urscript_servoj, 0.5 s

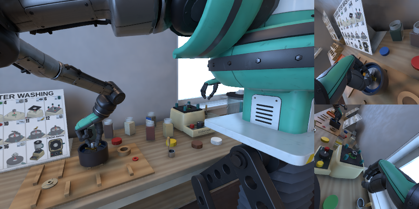R joints -61 139 14 77 -148 -45 -119, 539 -271 150, 12 24 -96, 42 87 26, 10, tips 15 35 124, 21 59 125, 4 60 125, -12 60 122, -27 62 109. L joints 42 82 -73 123 29 -82 118, 363 403 72, 1 1 -100, -47 -88 -2, 5, tips 15 -31 124, 16 -57 125, 6 -45 63, -10 -43 56, -22 -42 51. Torso joints 338. Base. Camera -214 372 343, 90 -36 -24, -38 -92 -3
servoj([-1.0696, 2.4316, 0.2468, 1.3487, -2.5823, -0.7897, -2.0830]) # right
rq_move(230) # right
set_thumb([0.015, 0.035, 0.124]) # right
set_index([0.021, 0.059, 0.125]) # right
set_middle([0.004, 0.060, 0.125]) # right
set_ring([-0.012, 0.060, 0.122]) # right
set_little([-0.027, 0.062, 0.109]) # right
servoj([0.7409, 1.4387, -1.2796, 2.1537, 0.5060, -1.4233, 2.0542]) # left
rq_move(242) # left
set_thumb([0.015, -0.031, 0.124]) # left
set_index([0.016, -0.057, 0.125]) # left
set_middle([0.006, -0.045, 0.063]) # left
set_ring([-0.010, -0.043, 0.056]) # left
set_little([-0.022, -0.042, 0.051]) # left
set_torso([0.338])
set_base([0.000, 0.000, 0.0000])

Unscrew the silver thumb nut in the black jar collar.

rq_move(229) # right
set_middle([0.004, 0.059, 0.125]) # right
set_little([-0.027, 0.061, 0.109]) # right
servoj([0.7413, 1.4371, -1.2802, 2.1516, 0.5082, -1.4235, 2.0514]) # left
rq_move(213) # left
set_thumb([0.015, -0.024, 0.124]) # left
set_index([0.015, -0.066, 0.125]) # left
set_middle([0.006, -0.043, 0.067]) # left
set_ring([-0.010, -0.041, 0.059]) # left
set_little([-0.021, -0.041, 0.052]) # left
set_base([0.000, 0.000, -0.0003])
